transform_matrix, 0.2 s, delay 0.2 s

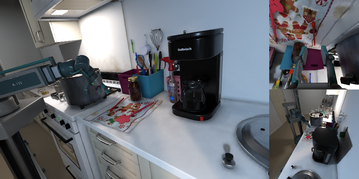R 584 110 159, 20 51 -84, -93 38 0, 38. Camera 774 -732 420, 0 95 -32, 99 -5 -15
matrix: -0.318 -0.926 0.204 0.584 -0.775 0.378 0.506 0.110 -0.546 0.003 -0.838 0.159; gripper: 0.038

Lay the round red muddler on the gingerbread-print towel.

done
